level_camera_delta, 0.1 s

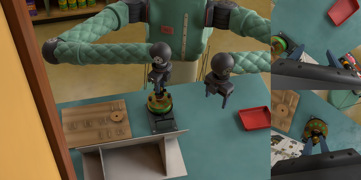R 57 1346 1191, 0 100 0, 61 0 79, 24. L 283 1312 1088, 0 100 0, 68 0 -73, 75. Camera 1514, -3 75 66, 100 4 0

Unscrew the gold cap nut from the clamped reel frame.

R500497500500499500476 L500500500500500500500
